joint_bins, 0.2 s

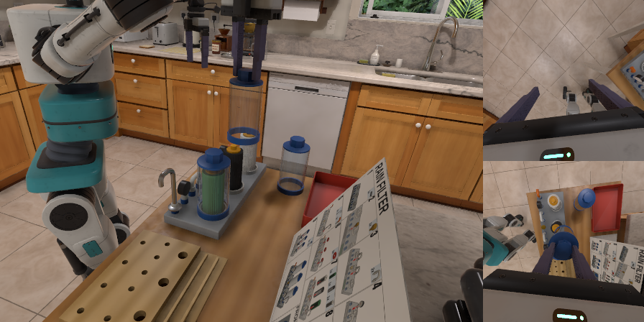R joints 132 54 -106 88 114 -110 -1, 441 -338 380, 0 0 -100, 57 -82 0, 42. L joints 119 48 -101 96 -70 98 -120, 460 252 295, 0 0 -100, 21 -98 0, 128. Torso joints 397. Base. Camera 163 -1021 536, 33 82 -47, 93 -35 5

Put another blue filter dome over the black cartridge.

125 123 135 132 133 127 111 65 128 128 128 128 128 128 128 255 128 128 128 128
